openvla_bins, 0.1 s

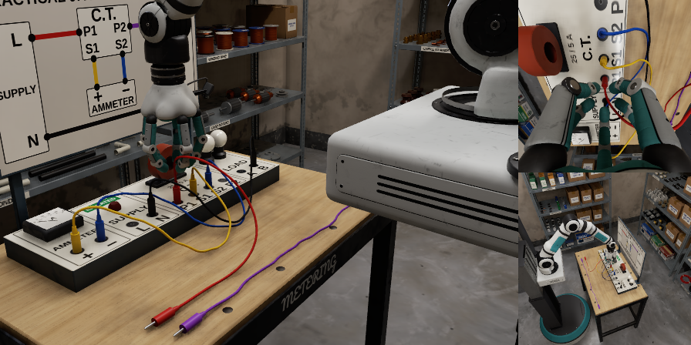R -159 -21 1004, 0 93 36, -4 36 -93, 34, tips 0 -25 147, 24 -8 147, 15 20 147, -15 20 146, -24 -8 147. Base. Camera 1267, -1 -93 -36

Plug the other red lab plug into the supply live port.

129 113 115 128 136 132 75 128 126 128 130 127 128 129 130 128 127 130 128 126 127 128 128 128 128
